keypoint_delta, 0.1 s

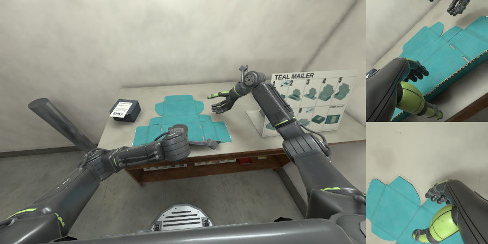R 155 431 519, -90 41 17, 43 88 19, 71, tips 15 6 125, 21 92 126, 4 93 126, -13 94 122, -28 96 106. L -2 467 292, 1 99 12, -1 12 -99, 74, tips 15 -3 127, 21 -91 125, 4 -93 125, -12 -94 122, -28 -95 106. Base. Head -4 49. Camera 1351, 0 75 66, 100 0 0

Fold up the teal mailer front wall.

R503518516509498522481468503t500513500i500491499m500488499r500489500l501483503 L500506496498499520501498494t499498498i500512500m500513501r500512500l501519503
